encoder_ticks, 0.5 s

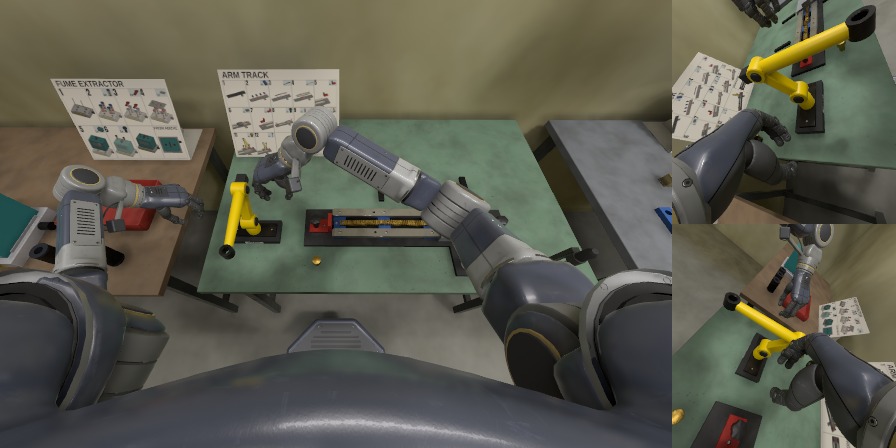R joints -1 58 -62 74 64 -69 -24, 456 154 229, 1 0 -100, 10 99 0, 38, tips 14 20 125, 24 72 125, 6 73 125, -9 40 66, -22 39 60. L joints 75 47 -58 64 75 -89 -84, 443 429 133, -1 1 -100, -50 86 1, 32, tips 15 -23 125, 24 -70 125, 6 -70 126, -10 -40 66, -21 -39 59. Torso joints 754. Base. Head 0 62. Camera 99 2 746, 47 0 -88, 0 -100 0
2036,2706,1342,2884,2775,1264,1779,38,14,20,125,24,72,125,6,73,125,-9,40,66,-22,39,60,2896,2583,1387,2778,2900,1036,1094,32,15,-23,125,24,-70,125,6,-70,126,-10,-40,66,-21,-39,59,754,0,0,2048,2048,2754

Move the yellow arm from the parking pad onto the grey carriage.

1774,2834,1413,2561,2844,1312,1680,38,15,20,125,24,73,125,6,74,126,-9,41,66,-22,39,60,2897,2582,1386,2781,2900,1035,1096,33,15,-23,125,24,-70,125,6,-70,126,-10,-40,66,-21,-39,59,753,0,0,2048,2048,2753
